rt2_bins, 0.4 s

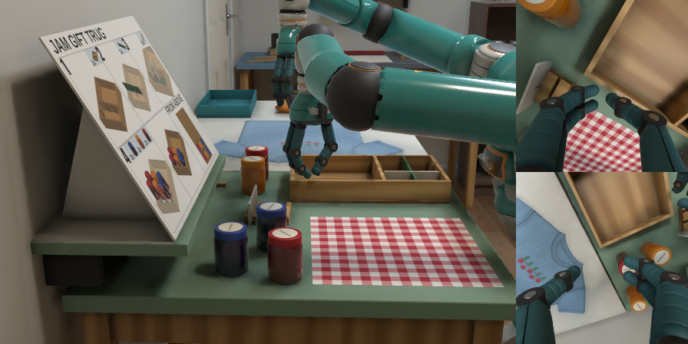R 523 -254 177, 0 0 -100, 38 93 0, 58, tips 0 -38 145, 12 37 146, -12 37 146. L 487 -63 73, 3 2 -100, -87 -49 -4, 9, tips 0 14 145, 12 -12 147, -12 -12 147. Base. Camera 508 1115 427, 6 -95 -29, -100 -6 -1

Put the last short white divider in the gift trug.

0 128 128 128 128 128 128 137 128 128 128 128 128 128 128 128 128 187 151 127 125 133 44 237 128 128 128 128 128 128 128 128 128 128 128 128
